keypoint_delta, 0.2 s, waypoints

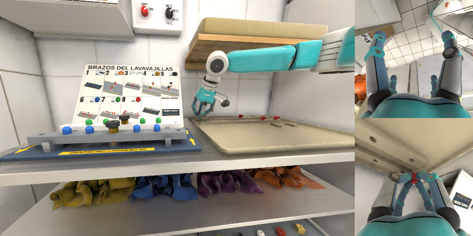R 102 87 522, -14 87 47, -98 -19 6, 11, tips 0 -12 123, 12 0 123, 0 13 123, -13 0 123. L -404 11 -105, 0 100 0, 83 0 56, 126, tips 0 73 123, 73 0 123, 0 -73 123, -73 0 123. Base. Head -34 12. Camera 137, 0 20 98, 100 0 0

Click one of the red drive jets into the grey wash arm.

R488498468493492513515503502t500513492i480500488m500482489r519500489 L500500500 B500500500
